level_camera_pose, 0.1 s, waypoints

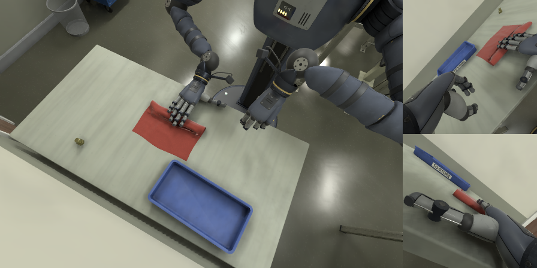R -13 699 348, -19 88 -43, -45 -47 -76, 96, tips 122 4 34, 27 144 97, 5 153 102, -17 145 97, -40 125 83. L 190 573 275, 0 100 0, 68 0 73, 25, tips 15 -27 124, 24 -67 125, 7 -67 126, -10 -40 66, -21 -39 60. Camera 1536, 4 93 36, 100 -5 0
R497675337481588457455453424096t500500500i500500500m500500500r500500500l500500500 L547643319500600500568500573025t500500500i500500500m500500500r500500500l500500500

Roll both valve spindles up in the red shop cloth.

R495675334481588457455454424096r500499501l500499502 L547643319500600501569500573025t500499500r500500499
